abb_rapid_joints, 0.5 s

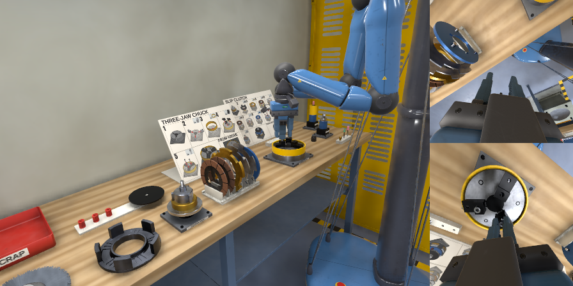R joints -29 0 96 0 -96 -166, 392 -42 117, 0 0 -100, -26 96 0, 11. L joints 3 -13 127 0 -113 -72, 340 229 218, 1 0 -100, -93 -36 -1, 38. Torso joints 844. Base. Camera 166 1216 533, 40 -86 -33, -91 -40 -7
T_ROB_R: MoveAbsJ [-29.1,-0.1,95.8,-0.1,-95.7,-166.2], vmax, fine, tool0;
T_ROB_R: g_MoveTo 11.3;
T_ROB_L: MoveAbsJ [2.9,-13.2,127.1,0.0,-113.5,-72.0], vmax, fine, tool0;
T_ROB_L: g_MoveTo 37.9;
Set_torso [844.2];
Set_base [0.0,0.0,0.0];

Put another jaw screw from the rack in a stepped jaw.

T_ROB_R: MoveAbsJ [-29.1,0.1,94.6,-0.1,-94.5,-166.2], vmax, fine, tool0;
T_ROB_R: g_MoveTo 0.4;
T_ROB_L: MoveAbsJ [2.8,-13.1,127.0,0.0,-113.5,-71.9], vmax, fine, tool0;
Set_base [0.0,-0.1,0.0];
